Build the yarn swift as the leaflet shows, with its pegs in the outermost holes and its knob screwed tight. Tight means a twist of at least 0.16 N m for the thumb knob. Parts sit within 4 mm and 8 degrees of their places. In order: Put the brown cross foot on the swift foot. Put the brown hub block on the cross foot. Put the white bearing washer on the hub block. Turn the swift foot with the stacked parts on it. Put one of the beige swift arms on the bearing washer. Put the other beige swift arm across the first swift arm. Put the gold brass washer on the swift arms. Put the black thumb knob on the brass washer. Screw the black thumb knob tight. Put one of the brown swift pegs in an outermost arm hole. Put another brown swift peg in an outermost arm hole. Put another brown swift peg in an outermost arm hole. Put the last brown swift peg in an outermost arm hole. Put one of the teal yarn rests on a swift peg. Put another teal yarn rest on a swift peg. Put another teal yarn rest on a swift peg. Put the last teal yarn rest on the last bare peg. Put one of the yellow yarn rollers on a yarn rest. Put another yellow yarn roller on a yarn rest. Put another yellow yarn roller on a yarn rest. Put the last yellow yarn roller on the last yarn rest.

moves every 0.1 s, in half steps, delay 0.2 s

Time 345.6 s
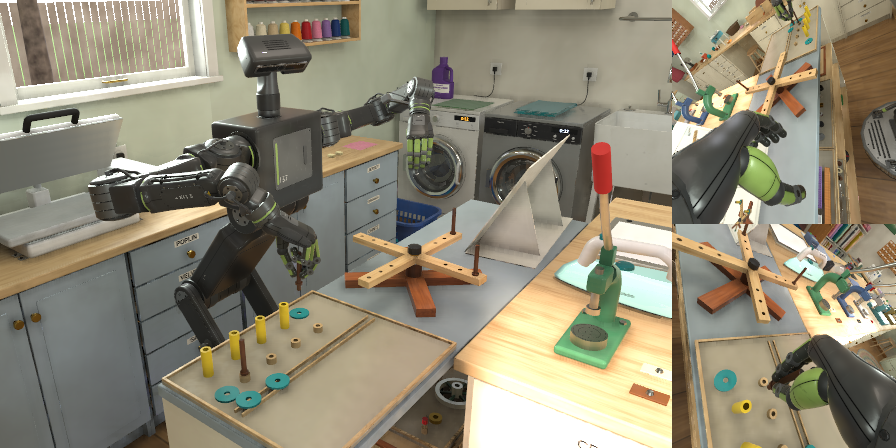C521 R479629520499600500599501513001t515539624i524552626m507557625r490541561l478540556e385593534 L554613668500600501512499599072t515497624i521410625m504410626r488409621l472407608e536592756

R532490576502490500500
R534492574500490498500
R534492574500490498500
R534490576502490500500e549504478
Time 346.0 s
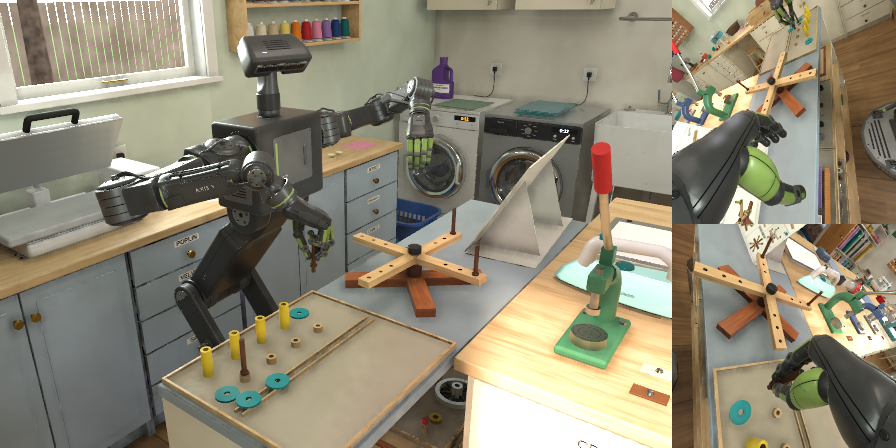C521 R485627535499600500598501519001t515539624i524552626m507557625r490541561l478540556e390595531 L554613668500600501512499599072t515497624i521410625m504410626r488409621l472407608e536592756

R532492576502490500500
R528496577500492500500
R526500577500492500500
R528500577500492500500
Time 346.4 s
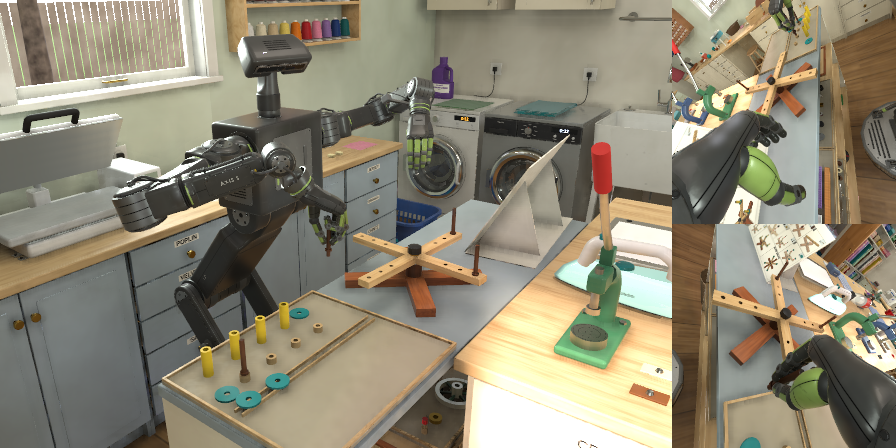C521 R493625552499600500596500527001t515539624i524552626m507557625r490541561l478540556e401596527 L554613668500600501512499599072t515497624i521410625m504410626r488409621l472407608e536592756

R528500575500492500500
R528500575502492498500
R528502575502492498500
R530502574500492500500
